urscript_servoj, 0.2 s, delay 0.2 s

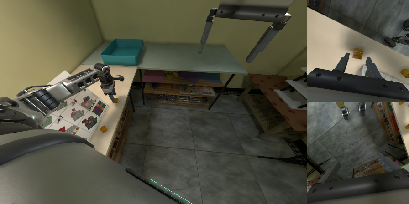R joints 104 11 -71 77 -81 114 -110, 444 -24 1219, 0 0 -100, 0 100 0, 110. L joints 26 57 -29 73 -119 83 -58, 426 478 831, 0 0 -100, -85 -52 0, 50. Torso joints 475. Base. Head 25 50. Camera 109 32 1343, 58 27 -77, 42 -91 0
servoj([1.8139, 0.1958, -1.2314, 1.3379, -1.4109, 1.9953, -1.9240]) # right
rq_move(0) # right
servoj([0.4557, 0.9872, -0.4988, 1.2814, -2.0766, 1.4566, -1.0087]) # left
rq_move(139) # left
set_torso([0.475])
set_base([0.000, 0.000, 0.0000])
set_head([0.4374, 0.8734])

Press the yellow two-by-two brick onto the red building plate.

servoj([0.4611, 0.9352, -0.5329, 1.2027, -2.1127, 1.3961, -1.0376]) # left
set_base([0.000, 0.000, 0.0005])
